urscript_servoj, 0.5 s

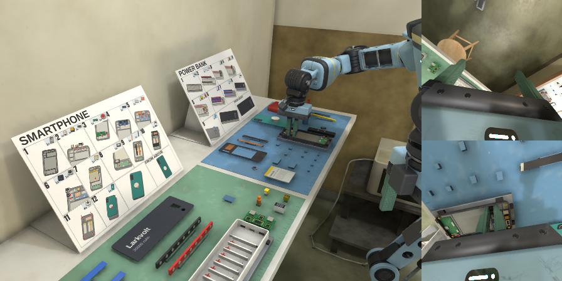R joints 73 60 -67 112 -110 87 -21, 428 -316 853, 0 0 -100, 94 -35 0, 10. L joints 124 93 -90 138 -80 100 -119, 290 389 1041, 0 0 -100, -25 97 0, 110. Torso joints 454. Base. Camera 530 855 1418, 16 -87 -46, -98 -17 0
servoj([1.2772, 1.0527, -1.1633, 1.9577, -1.9207, 1.5240, -0.3631]) # right
rq_move(231) # right
servoj([2.1648, 1.6251, -1.5685, 2.4139, -1.4022, 1.7376, -2.0811]) # left
rq_move(0) # left
set_torso([0.454])
set_base([0.000, 0.000, 0.0000])

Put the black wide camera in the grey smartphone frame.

servoj([1.2766, 1.0553, -1.1627, 1.9612, -1.9195, 1.5245, -0.3622]) # right
rq_move(220) # right
